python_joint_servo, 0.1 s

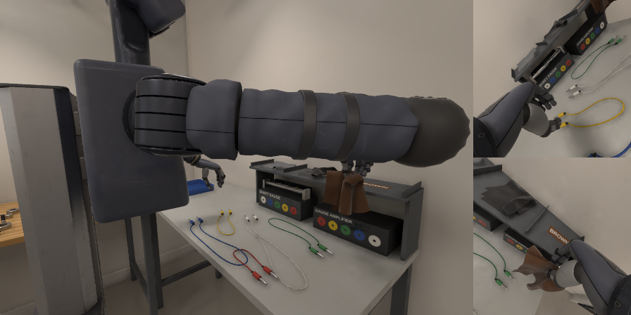R joints 83 38 -75 95 62 -81 50, 610 -148 267, -11 -1 -99, 99 10 -11, 0, tips 16 43 122, 21 58 125, 4 58 125, -12 53 122, -28 54 109. L joints 22 102 -56 140 15 -30 76, 382 322 163, 17 -4 -98, -96 23 -17, 26, tips 15 -26 124, 21 -68 125, 4 -67 125, -13 -68 122, -28 -70 110. Torso joints 782. Base. Camera -24 -542 432, 51 85 -15, 86 -52 -2
right.servo_j([1.453, 0.660, -1.317, 1.655, 1.081, -1.410, 0.872])
right.gripper.move(0.000)
right.move_thumb(0.016, 0.043, 0.122)
right.move_index(0.021, 0.058, 0.125)
right.move_middle(0.004, 0.058, 0.125)
right.move_ring(-0.012, 0.053, 0.122)
right.move_little(-0.028, 0.054, 0.109)
left.servo_j([0.384, 1.788, -0.980, 2.448, 0.270, -0.520, 1.318])
left.gripper.move(0.026)
left.move_thumb(0.015, -0.026, 0.124)
left.move_index(0.021, -0.068, 0.125)
left.move_middle(0.004, -0.067, 0.125)
left.move_ring(-0.013, -0.068, 0.122)
left.move_little(-0.028, -0.070, 0.110)
torso.move(0.782)
base.move(0.000, 0.000, 0.000)

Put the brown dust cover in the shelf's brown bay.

right.servo_j([1.455, 0.599, -1.318, 1.523, 1.123, -1.414, 0.799])
right.move_thumb(0.017, 0.055, 0.117)
right.move_index(0.020, 0.048, 0.122)
right.move_middle(0.004, 0.053, 0.123)
right.move_ring(-0.012, 0.053, 0.121)
left.move_middle(0.004, -0.068, 0.125)
